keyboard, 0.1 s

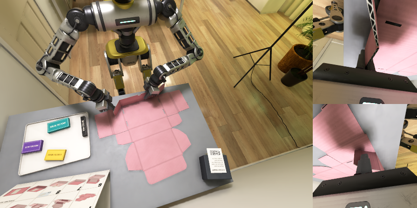R -204 746 375, 37 93 1, -13 5 99, 0. L -21 767 475, -38 91 -19, 37 -4 -93, 3. Base. Camera 801, 6 87 48, 100 -6 0

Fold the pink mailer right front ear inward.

R> d18 r1 e2 j1 L> x3
